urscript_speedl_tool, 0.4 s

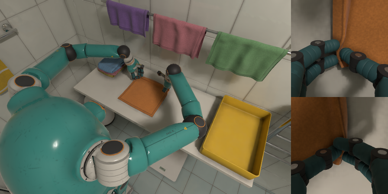R 115 781 672, -3 93 36, 57 -28 77, 0, tips 0 -6 143, 12 0 143, -12 10 146. L -57 783 779, 32 94 14, -46 29 -84, 0, tips 0 9 143, 12 -8 145, -12 -9 145. Base. Camera 1667, -2 79 61, 100 2 0

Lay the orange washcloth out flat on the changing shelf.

speedl(in_tool([0.001, 0.003, 0.004, 0.01, 0.00, 0.00]), a=5) # right
rq_move(255) # right
set_thumb([0.000, 0.000, 0.000]) # right
set_index([0.000, 0.000, 0.000]) # right
set_middle([0.000, 0.000, 0.000]) # right
speedl(in_tool([-0.001, -0.003, 0.004, 0.00, 0.00, 0.00]), a=5) # left
rq_move(255) # left
set_thumb([0.000, 0.000, 0.000]) # left
set_index([0.000, 0.000, 0.000]) # left
set_middle([0.000, 0.000, 0.000]) # left
set_base([0.000, 0.000, 0.000])
